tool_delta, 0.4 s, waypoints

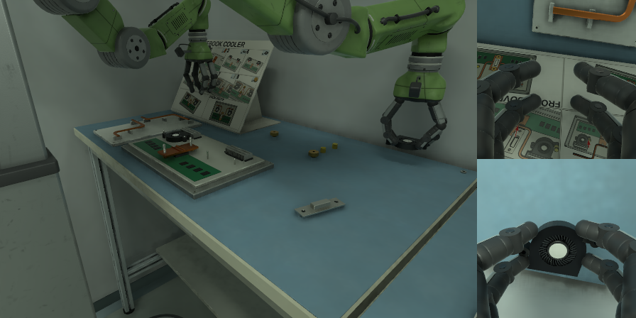R 375 227 642, 0 100 0, -83 0 55, 33, tips 18 -24 144, 18 25 145, -18 33 146, -18 -36 147. L -129 178 1040, 0 100 0, -74 0 67, 29, tips 18 23 146, 18 -22 147, -18 -23 146, -18 23 146. Base. Camera 283, 0 39 92, 100 1 0

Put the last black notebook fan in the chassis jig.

R589630489501500502485t500501500i500494499m500485497r500518496 L502497497500500500499t500500500i500500500m500500500r500500500 B500500500
